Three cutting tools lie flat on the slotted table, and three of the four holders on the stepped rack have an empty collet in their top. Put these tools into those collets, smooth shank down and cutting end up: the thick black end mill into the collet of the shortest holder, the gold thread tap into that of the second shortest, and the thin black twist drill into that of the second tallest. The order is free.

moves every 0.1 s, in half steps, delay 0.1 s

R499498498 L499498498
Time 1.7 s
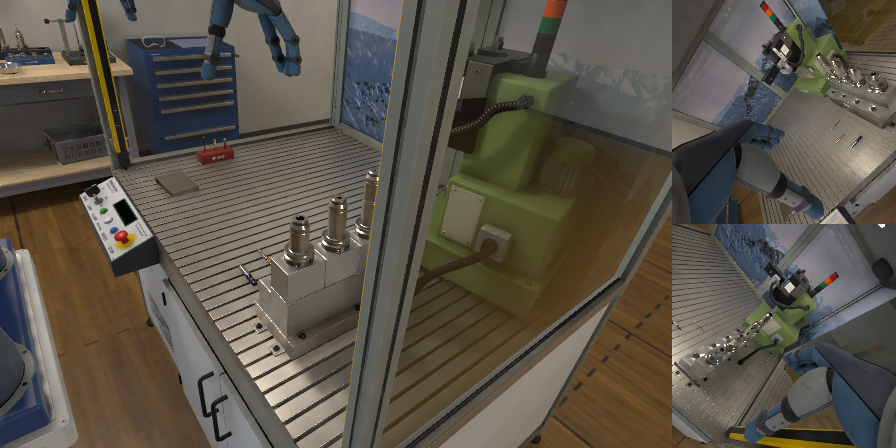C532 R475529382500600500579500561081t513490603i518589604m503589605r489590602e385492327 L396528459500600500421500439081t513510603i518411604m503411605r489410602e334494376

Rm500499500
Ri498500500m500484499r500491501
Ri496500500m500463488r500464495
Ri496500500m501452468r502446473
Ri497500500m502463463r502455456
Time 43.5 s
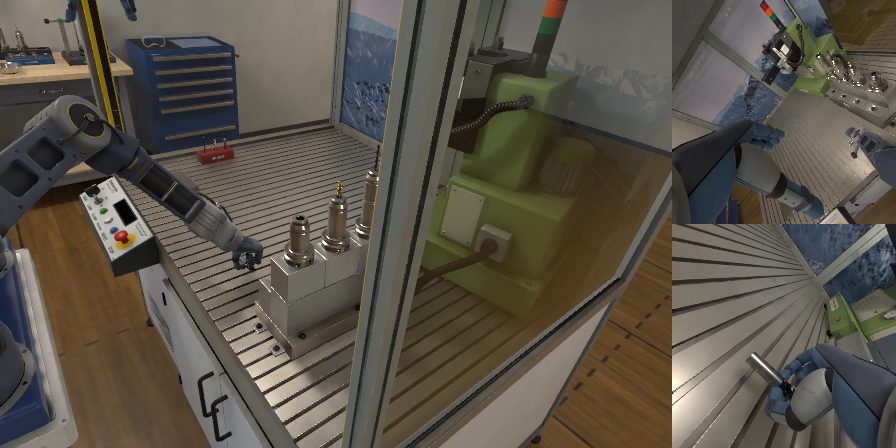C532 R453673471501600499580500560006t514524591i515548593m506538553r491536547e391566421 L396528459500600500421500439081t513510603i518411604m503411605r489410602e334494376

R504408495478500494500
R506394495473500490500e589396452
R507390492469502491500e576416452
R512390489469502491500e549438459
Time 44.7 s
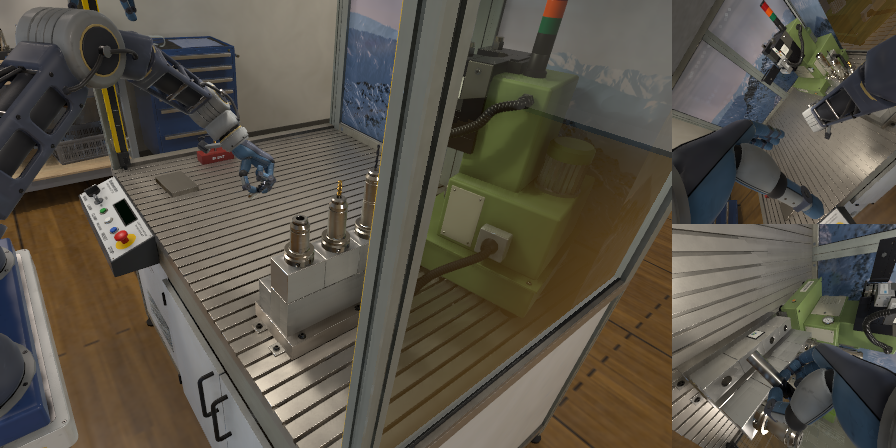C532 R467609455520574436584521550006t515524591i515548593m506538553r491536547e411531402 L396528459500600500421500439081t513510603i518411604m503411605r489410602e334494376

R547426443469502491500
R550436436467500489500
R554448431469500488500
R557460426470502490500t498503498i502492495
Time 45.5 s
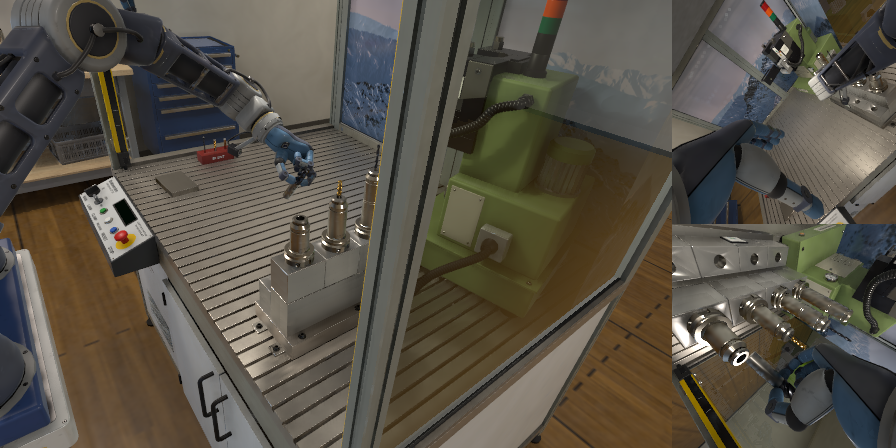C532 R491591426526546415588526540006t513524591i516547592m506538553r491536547e417523394 L396528459500600500421500439081t513510603i518411604m503411605r489410602e334494376

R520504470
hold
hold
hold
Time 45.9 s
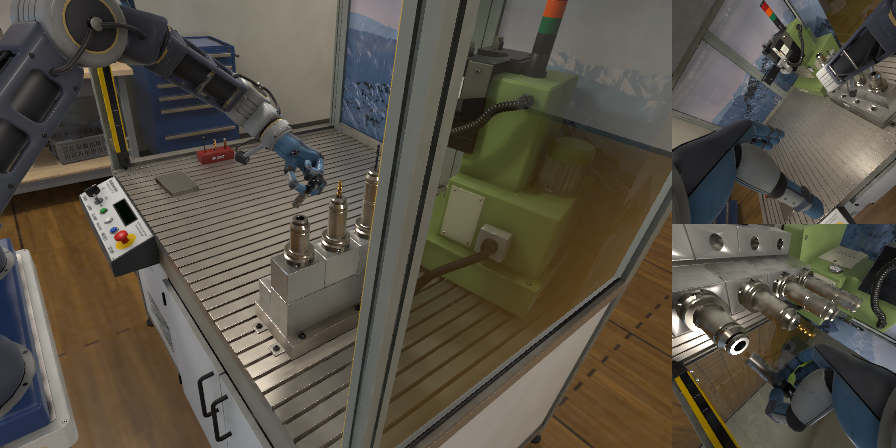C532 R494592422526546415588526541006t513524591i516547592m506538553r491536547e418522393 L396528459500600500421500439081t513510603i518411604m503411605r489410602e334494376

R497506500
R497516502498500501500
R497518502
R498516501499498498500
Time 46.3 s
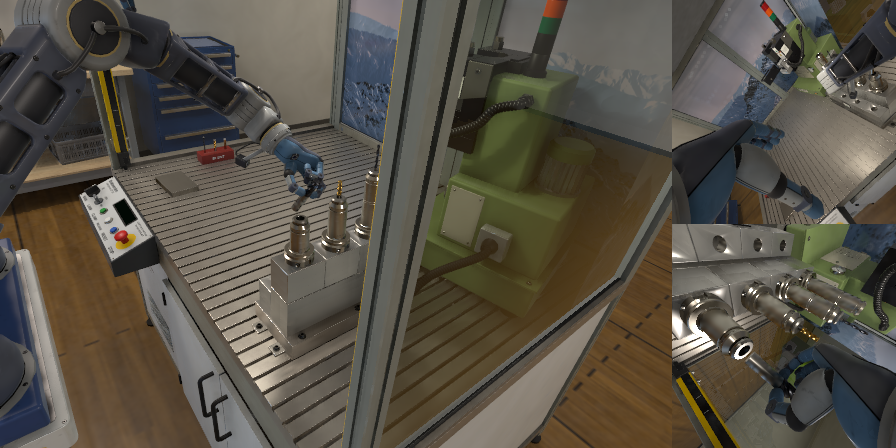C532 R494595423525545414587527540006t513524591i516547592m506538553r491536547e418524395 L396528459500600500421500439081t513510603i518411604m503411605r489410602e334494376

R504512495
R509508491500500500500e513502498
R512504489
R509504491499500498500
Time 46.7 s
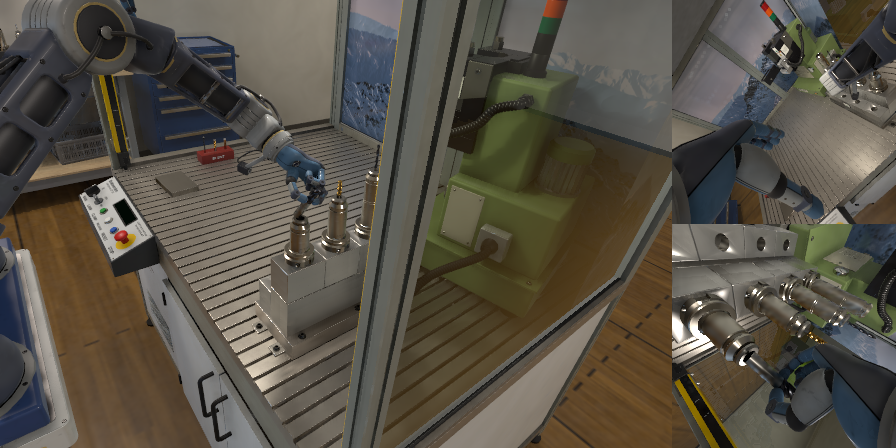C532 R496597422526544414587527541006t513524591i516547592m506538553r491536547e420525395 L396528459500600500421500439081t513510603i518411604m503411605r489410602e334494376

R499502496492500486500
R490498503487500475500
R491496504490500483500t501503498
hold
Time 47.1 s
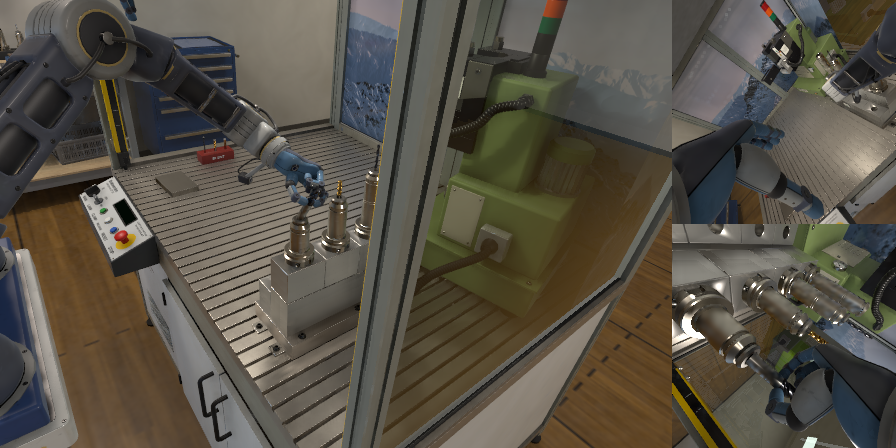C532 R495598422531535412590519539006t513524591i516547592m506538553r491536547e417528399 L396528459500600500421500439081t513510603i518411604m503411605r489410602e334494376

hold
hold
R490498503495498486500
R482498506489498475500
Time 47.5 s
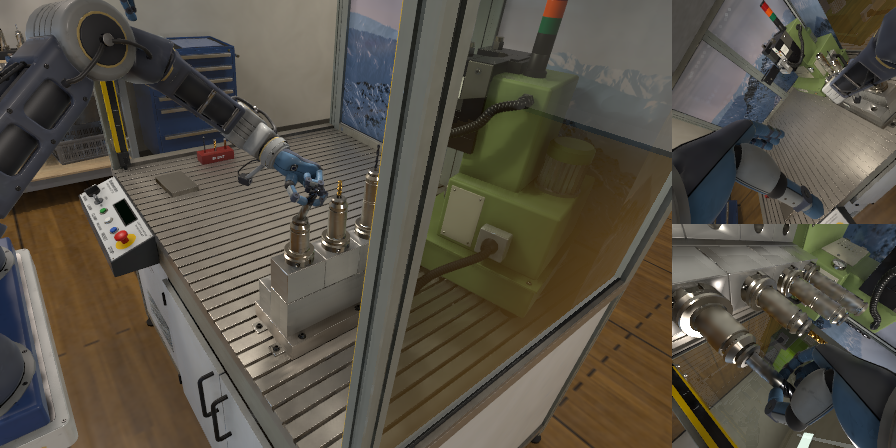C532 R495597422533532411591516539006t514524591i516547592m506538553r491536547e416529400 L396528459500600500421500439081t513510603i518411604m503411605r489410602e334494376

R480498507486498473500
R485502506486498473500
R486506505487498475500
R490510503486500478500
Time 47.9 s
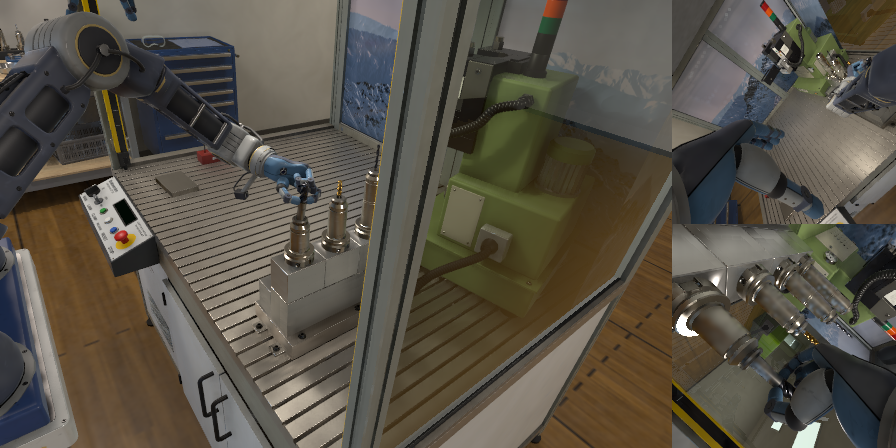C532 R491598424539515409592501540006t515524591i516547592m506538553r491536547e410536407 L396528459500600500421500439081t513510603i518411604m503411605r489410602e334494376

R494520502492500486500
R497526500
R499526498
R499526498
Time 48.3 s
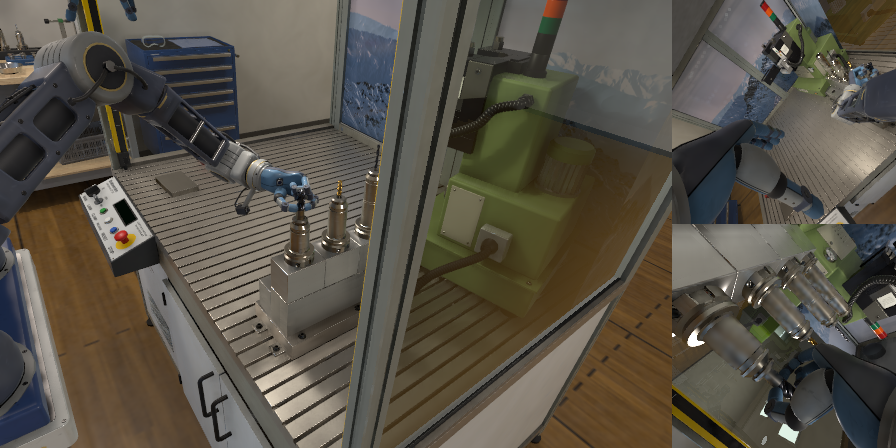C532 R491603424540509409592497540006t515524591i516547592m506538553r491536547e410542410 L396528459500600500421500439081t513510603i518411604m503411605r489410602e334494376

R499514498
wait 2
R497500500t500502499i500496498
Rt500501500i500499500
Rt500498500i500502500
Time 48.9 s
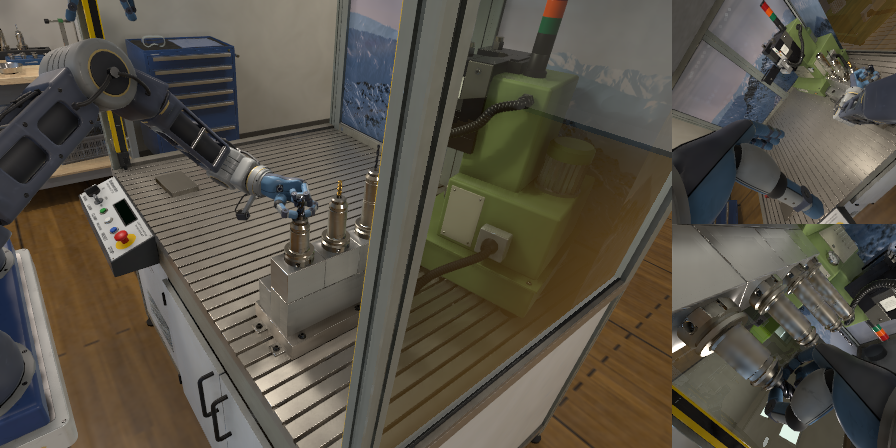C532 R491605424540510409592497540006t514524592i516548593m506538553r491536547e410543411 L396528459500600500421500439081t513510603i518411604m503411605r489410602e334494376

Rt500495501i500504500
Rt499490499i499513499m500499502r500499502
Rt499489499i498514499m500499506r500499504
Rt500496499i498509499m500499507r500498505
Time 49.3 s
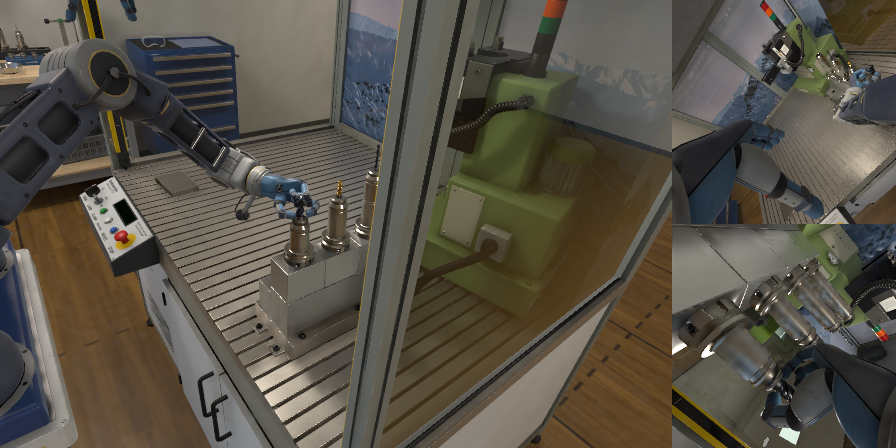C532 R491605425540510409592497540020t513515591i515559592m506537555r491535549e410543411 L396528459500600500421500439081t513510603i518411604m503411605r489410602e334494376

Rt501502499m500499506r500499505
R495496504t500495501i498510503m499500504r500499504
R491494514t499489508i498518512m499500503r500500503
R485490531t499484512i499517512
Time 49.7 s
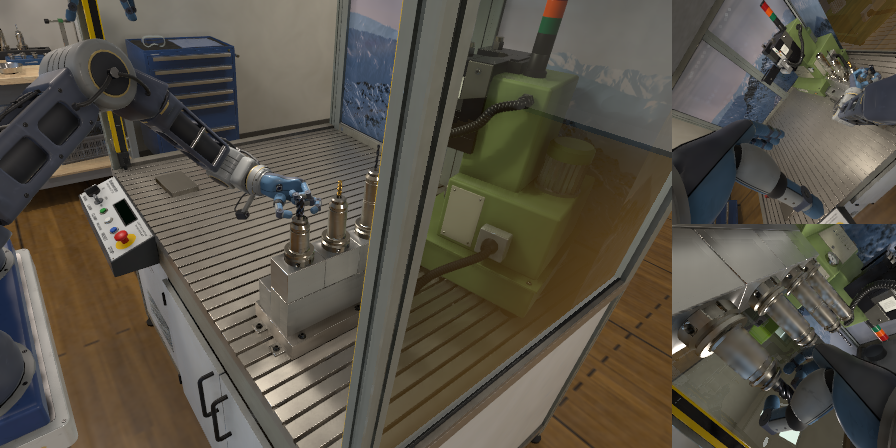C532 R490605426540510409592497540031t513510593i513571597m505536561r492534554e409544411 L396528459500600500421500439081t513510603i518411604m503411605r489410602e334494376

R479484545t499488510
R473476557
R471468566
R468460568
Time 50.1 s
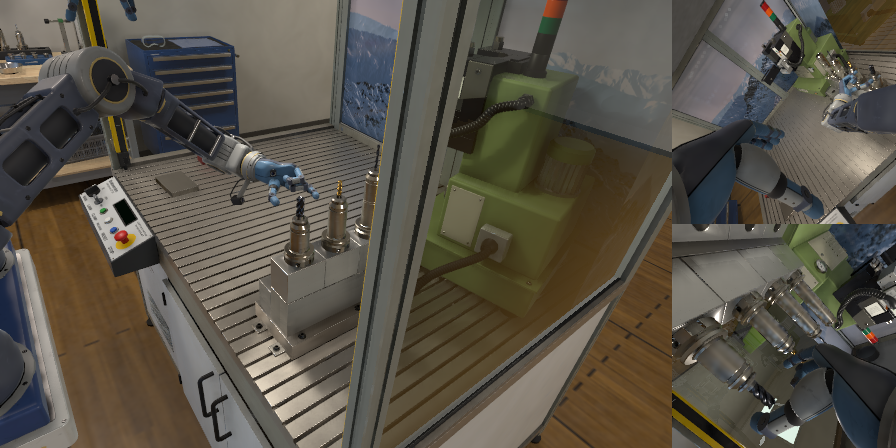C532 R485600439540510409592497540047t512499603i513580604m505536562r491534555e407548413 L396528459500600500421500439081t513510603i518411604m503411605r489410602e334494376

R470454567
R474454556
R480462540
R487474522
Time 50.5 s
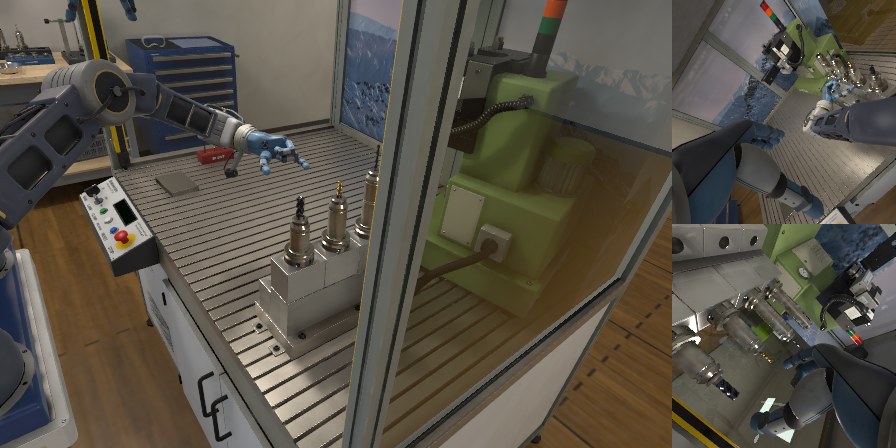C532 R479591452540510409592497540047t512498603i513580604m505536562r491534555e406552416 L396528459500600500421500439081t513510603i518411604m503411605r489410602e334494376

hold
R499496498
hold
hold
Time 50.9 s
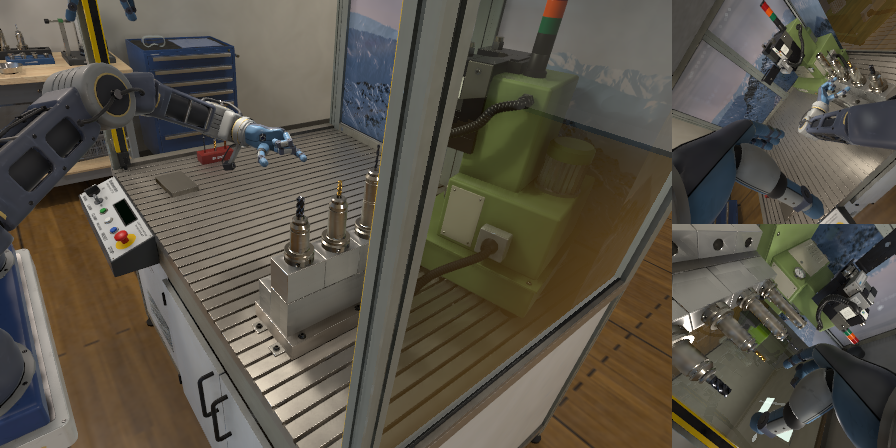C532 R478590453540510409592497540047t512498603i513580604m505536562r491534555e406553416 L395528459500600500421500439081t513510603i518411604m503411605r489410602e334494376

hold
hold
R500498497
hold
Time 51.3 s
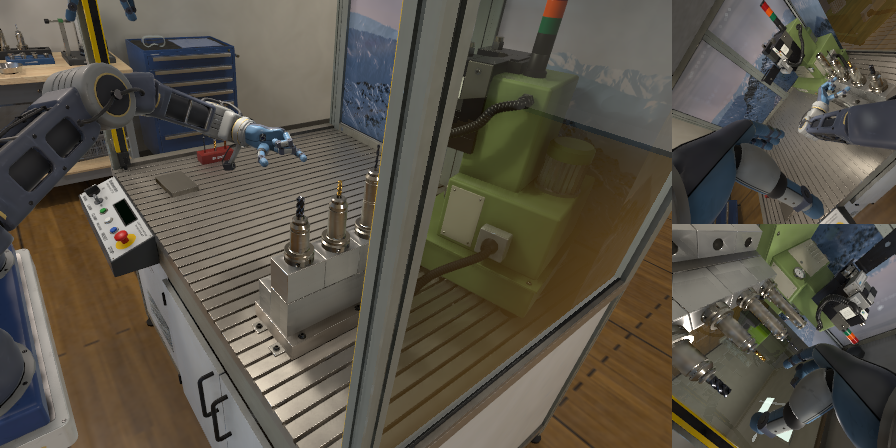C532 R478590453540510409592497540047t512498603i513580604m505536562r491534555e406553416 L396528459500600500421500439081t513510603i518411604m503411605r489410602e334494376

hold
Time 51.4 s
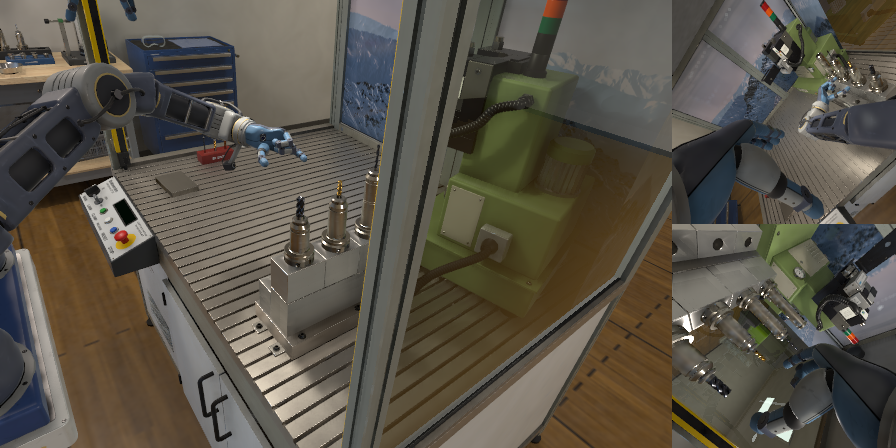C532 R478590453540510409592497540047t512498603i513580604m505536562r491534555e406553416 L396528459500600500421500439081t513510603i518411604m503411605r489410602e334494376

hold
hold
hold
hold
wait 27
done
